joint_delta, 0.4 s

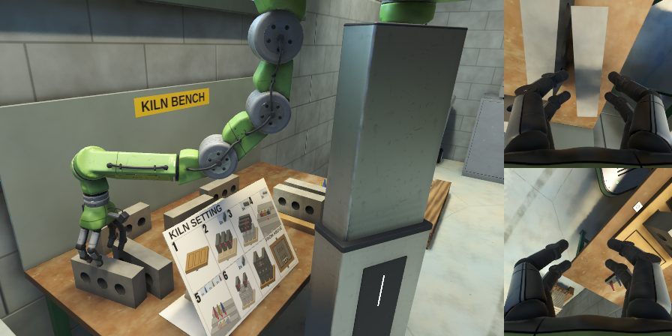R joints 48 -31 44 97 57 -143 -64, 273 -411 210, 1 0 -100, 31 95 1, 57, tips 19 -36 146, 18 37 146, -18 36 147, -18 -37 146. L joints 74 3 31 60 142 116 22, 200 620 136, 0 0 -100, -70 71 0, 58, tips 18 37 147, 18 -37 146, -18 -37 147, -18 36 147. Torso joints 843. Base. Camera -662 583 681, 85 -39 -35, -40 -91 3

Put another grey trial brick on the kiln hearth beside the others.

Ri500500500m500500500r500499500 L504533438467549407546501i500500500m500499500r500500500 B500500500
